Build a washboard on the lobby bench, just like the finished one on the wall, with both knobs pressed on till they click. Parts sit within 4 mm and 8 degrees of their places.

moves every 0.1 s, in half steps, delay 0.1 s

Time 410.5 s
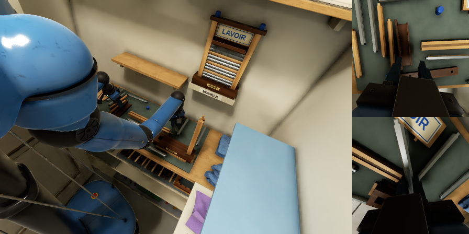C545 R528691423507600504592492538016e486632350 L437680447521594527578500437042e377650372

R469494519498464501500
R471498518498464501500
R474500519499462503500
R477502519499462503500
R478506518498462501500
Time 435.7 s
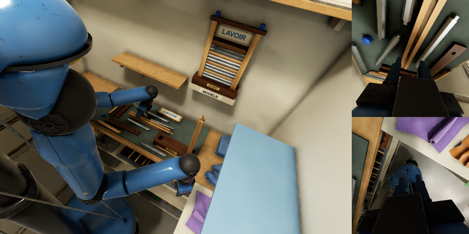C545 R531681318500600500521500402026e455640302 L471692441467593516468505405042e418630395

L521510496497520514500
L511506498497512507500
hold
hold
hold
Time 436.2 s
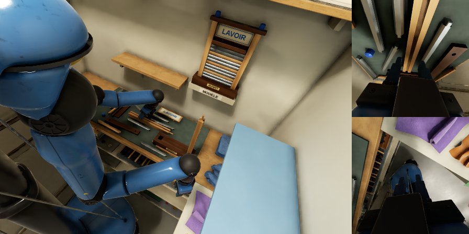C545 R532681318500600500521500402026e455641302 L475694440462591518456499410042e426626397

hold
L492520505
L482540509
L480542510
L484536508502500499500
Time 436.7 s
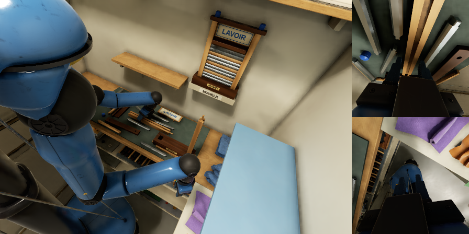C545 R532681318500600500521500402026e455641302 L472700441462591518456499410042e425626397

L490520504
L498506501
hold
L502498499500500500460
L499500498500500500460
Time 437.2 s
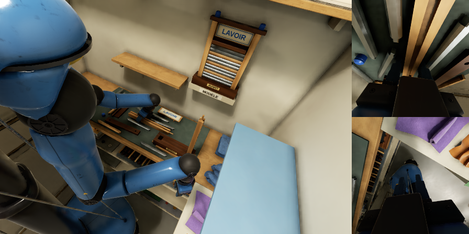C545 R531681318500600500521500402026e455640302 L471704442462591519456500410042e425626398

L499500498500500500460
hold
L500498500500500500468
hold
hold
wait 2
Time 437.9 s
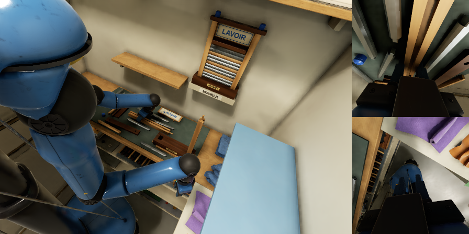C545 R531681318500600500521500402026e456641302 L471704442462591519456500410029e425626398

hold
L506482494497500495500
L514466489495500489500
L523464481493500481500
L530468469489500474500
L535468466489500471500
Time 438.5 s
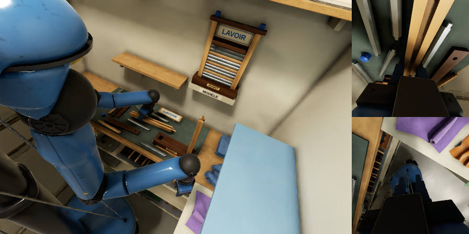C545 R531681318500600500521500402026e456641302 L475697439473595514456501410029e421629396

L535468466488500470500
L535470466486500471500
L535470466487500472500
L529474470488500477500
L519480478491500482500
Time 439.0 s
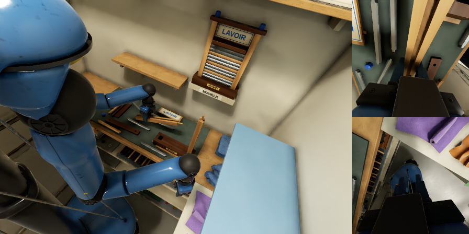C545 R531681318500600500521500402026e456641302 L485689429499600503456502410029e414633392

L510490489495500489500
L502496496
hold
hold
L511490488494500490500
L523478473490500480500
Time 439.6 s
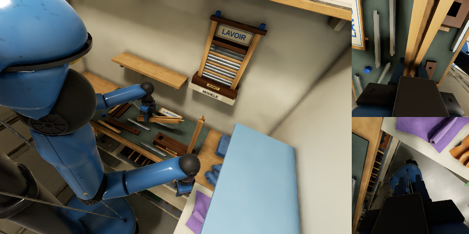C545 R531681318500600500521500402026e456641302 L486687427506600500457502410029e412634391

L528472466487500472500
L530470462485500469500
L530470462484500467500
L529470463483502466500
L527472464482502467500
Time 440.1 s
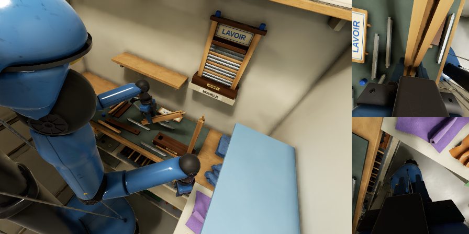C545 R531681318500600500521500402026e456641302 L494680418530594488457502410029e406636389

L526474467483500468500
L525476468484500467500
L522476467484502467500
L520478468483502468500
L521482470484502467500
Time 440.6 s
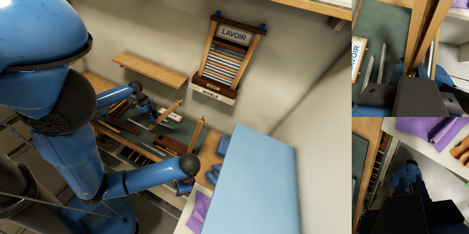C545 R531681318500600500521500402026e456641302 L501673408557578473456501410029e398638386

L522482472484502467500
L522484472483500468500
L522486475483500468500
L521492477486502471500
L513512487490500480500
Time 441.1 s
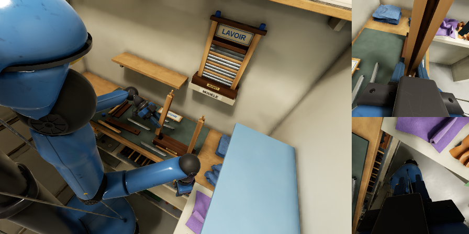C545 R531681318500600500521500402026e456641302 L508669400577551462455500411029e393639383

L506530494495500492500
L501524497498500497500
hold
hold
hold
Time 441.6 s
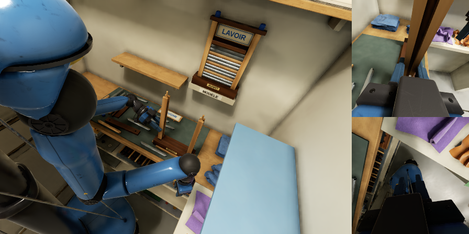C545 R531681318500600500521500402026e456640302 L510673398581542459455500411029e393639383

hold
hold
L500498500
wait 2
L499506498502500499500
L501514497
L499524498
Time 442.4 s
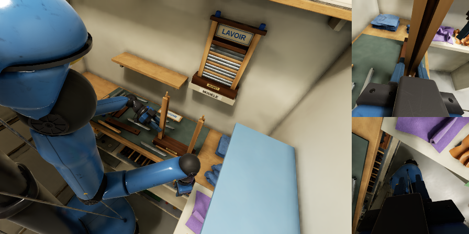C545 R531681318500600500521500402026e456640302 L509674398581542459455500411029e393639383

L499532498
L500536500
L500534500
L500520500
hold
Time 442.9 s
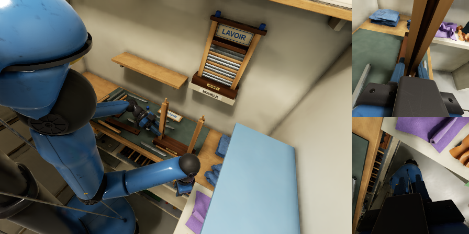C545 R531681318500600500521500402026e455641302 L510683398581542459455500411029e394639384

hold
L499498498500500500514
L499498498499500498513
hold
L500500500500500500500
hold
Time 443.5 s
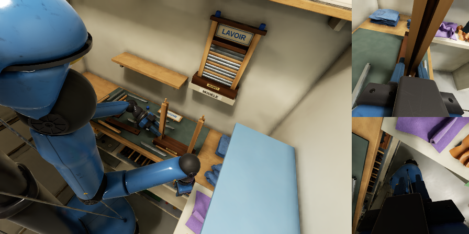C545 R531681318500600500521500402026e456641302 L510683398581542459455500411033e394639384

hold
hold
hold
hold
hold
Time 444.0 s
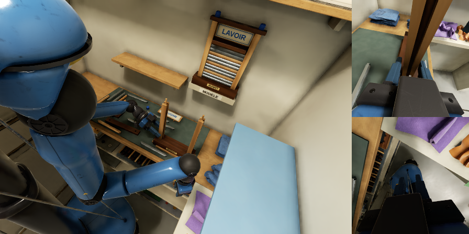C545 R531681318500600500521500402026e456640302 L510683398581542459455501411042e394639384

L498500501
hold
hold
hold
L477488512
L457478525501500502482
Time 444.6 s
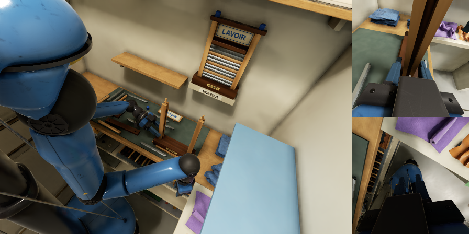C545 R531681318500600500521500402026e456641302 L509683398581542459455501411042e394639384

L458486538507500507500
L471502549515498517500
L486514553519496523500
L497520556521496527500
L498522558521496527500
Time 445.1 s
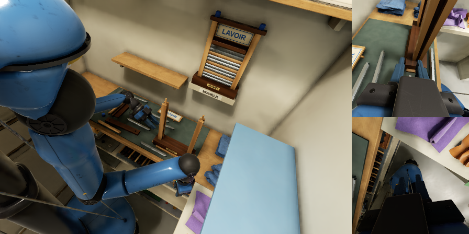C545 R531681318500600500521500402026e455640302 L501682411575557467456505410024e391640384

L498524558523494526500
L496522557524494527500
L495520555523496528500
L496520557523496526500
L496520557523496526500
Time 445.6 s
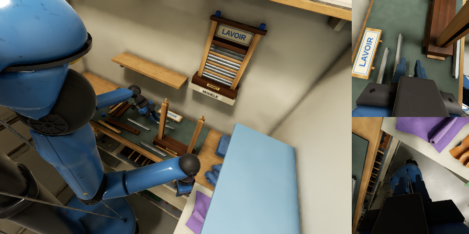C545 R531681318500600500521500402026e456640302 L500689427559579485458514410024e399638389

L496520557521494527500
L496520557523494528500
L496520557524496527500
L496516557523496526500
L495512548518496522500
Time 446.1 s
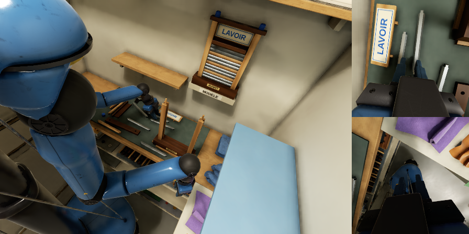C545 R531681318500600500521500402026e455640302 L499695443537593506457523413024e409634395

L496508535515496517500
L498504520509498511500
hold
hold
hold
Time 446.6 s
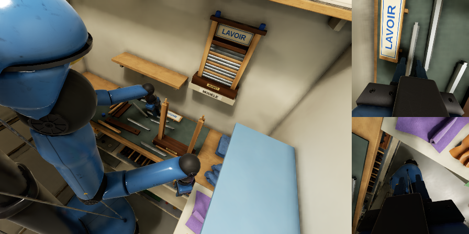C545 R531681318500600500521500402026e455640302 L498696450527595515456526414024e416630398

hold
L504516502500498500500
L509532504
L510534505500498500500
L509528506
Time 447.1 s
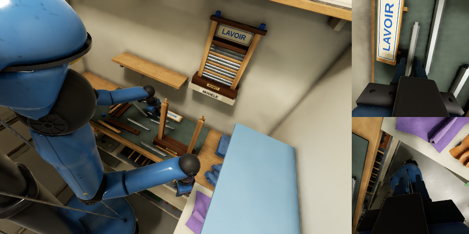C545 R531681318500600500521500402026e455641302 L500701450526595515457526413024e417629399

L504516502
L500504500
hold
L500500500499500498476
hold
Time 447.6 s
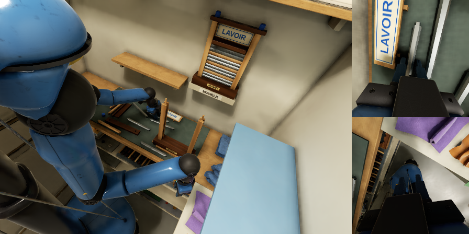C545 R531681318500600500521500402026e456640302 L500704451526595515457526413024e419628400

hold
hold
hold
hold
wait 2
L502480496
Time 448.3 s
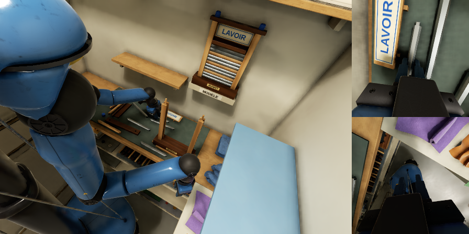C545 R531681318500600500521500402026e456641302 L500704451527595515458526413016e419628400

L504456488
L508440476502500499500
L514430465501502497500
L519426462
L522430463499500498500
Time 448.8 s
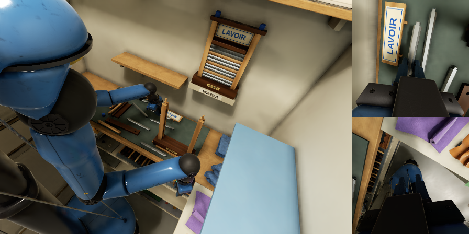C545 R531681318500600500521500402026e456641302 L503689445528595515457527414016e417630397

L520442468499500498500
L517456478
L510478489499502498500
hold
hold
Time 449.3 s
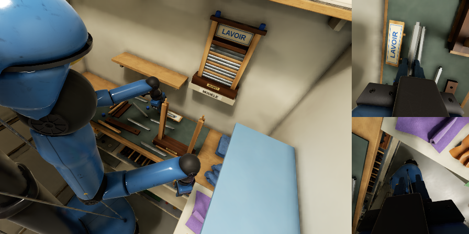C545 R532681318500600500521500402026e456640302 L507678439530594515457527414016e418630395

hold
L511470484499500498500
L525438468498500497500
L538420459498500497500
L543412456498500497500
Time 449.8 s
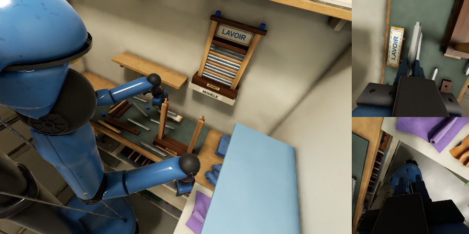C545 R531681318500600500521500402026e455640302 L510669434531594514458527413016e420630394

L544408454497500495500
L543408452495500496500
L537406451495500496500
L535406450497500495500
L532408445496502493500
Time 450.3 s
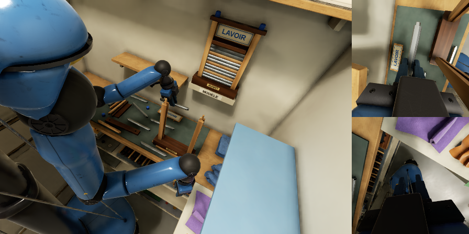C545 R531681318500600500521500402026e456640302 L522643421535593511459526413016e431623393

L527412438496502493500
L526420429497500495500
L526430420497500495500
L525448416497500495500
L519470417
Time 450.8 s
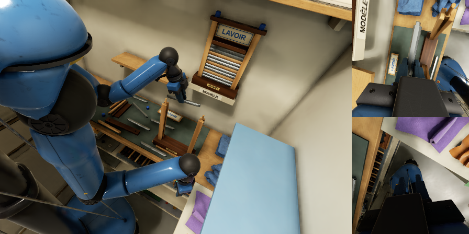C545 R531681318500600500521500402026e456640302 L530621401541591508460525412016e442616387

L501490433499500498500
L484502456
L484504482
L493502497
hold
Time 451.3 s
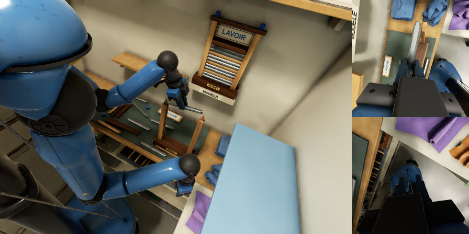C545 R531681317500600500521500402026e456641302 L529619388542591507460525412016e442616380

hold
hold
hold
L499498498
L499498498
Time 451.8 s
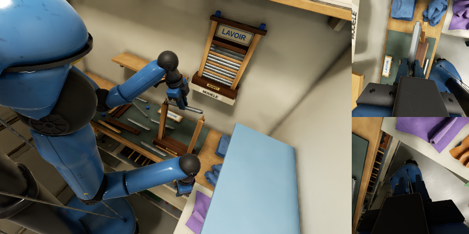C545 R532681318500600500521500402026e456641302 L529620388542591507460525412016e442616380

L499498498
hold
hold
L500512500502500503500
L500524500503500505500
L500532500501500506500
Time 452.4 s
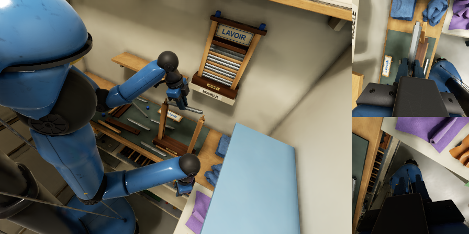C545 R531681318500600500521500402026e456640302 L529621388541591508460525412016e442616380

L500538500503500508500
L500548500505500508500
L499556498506500510500
L499574498506500513500
L500590500506500513500
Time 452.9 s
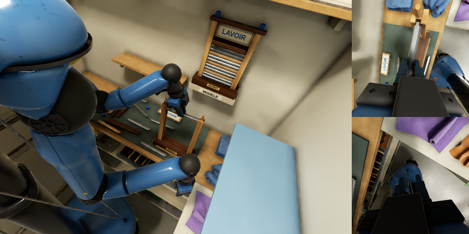C545 R531681318500600500521500402026e455641302 L529633388533594511458525413016e441618379

L500596500
L499598498
L497598499
L498598501
L500596500
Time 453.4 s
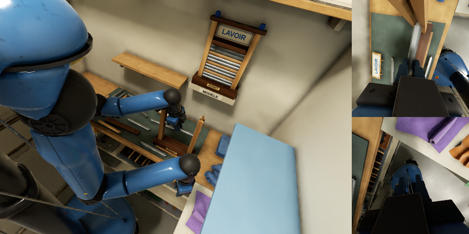C545 R531681318500600500521500402026e456641302 L529660388527595514456525414016e435622378

L500596500
L500594500
L500588500
L500566500
L500540500500500500515
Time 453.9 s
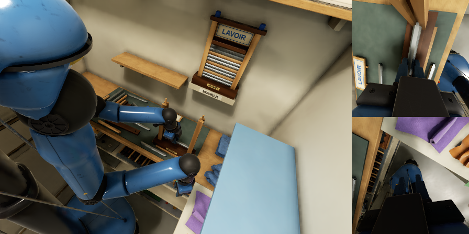C545 R531681318500600500521500402026e455641302 L529687388527595514456525414016e434624378

L500518500500500500508
L500504500
hold
hold
hold
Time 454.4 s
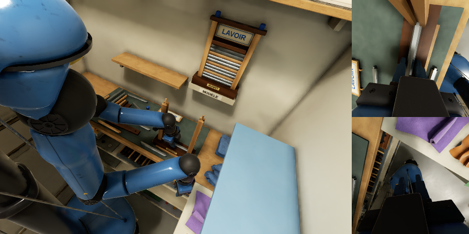C545 R531681318500600500521500402026e455640302 L529693388527595514456525414024e434623378

L491480489
L479462473
L466466450
L452482438
L435506465
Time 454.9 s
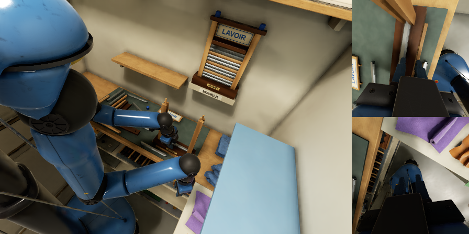C545 R532681318500600500521500402026e456641302 L524687380528595514456525414024e429627375

L422526499
L416536517501500502500
L418538520
L431532517
L447522514
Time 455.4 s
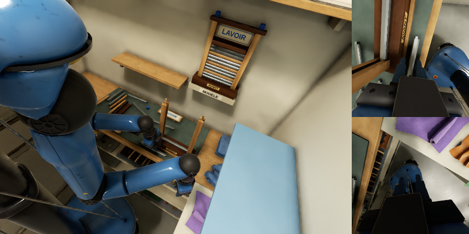C545 R531681318500600500521500402026e456641302 L502694381527595514456525414024e408636375

L471512506
hold
hold
R500500500
hold
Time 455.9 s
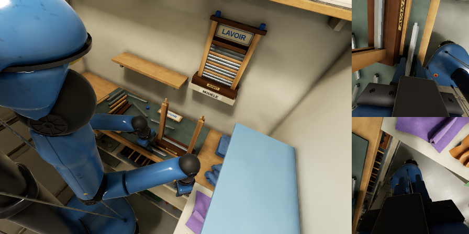C545 R531681317500600500521500402026e456640302 L497696382527595514456525414024e401638375

hold
L498500501
hold
hold
hold
L504516502
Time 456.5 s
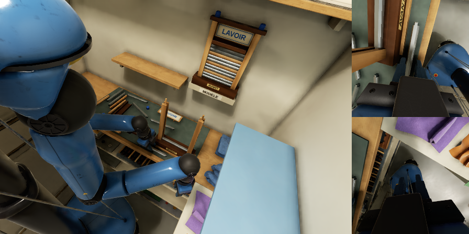C545 R531681317500600500521500402026e455640302 L497696383527595514456525414024e401638376

L508530505
L509532506
L509528506
L507516503
hold
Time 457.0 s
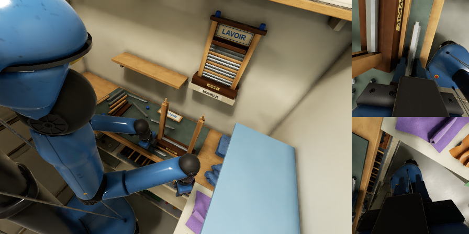C545 R531681318500600500521500402026e455640302 L499703384527595514456525414024e404638376

L500500500502500499500
L500500500502500499476
hold
hold
hold
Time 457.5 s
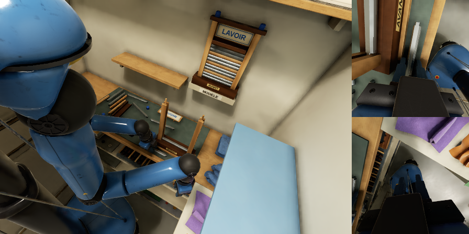C545 R531681317500600500521500402026e455640302 L499704384527595515456526414024e404638376

hold
hold
hold
hold
L504474495500498500500
L511446491
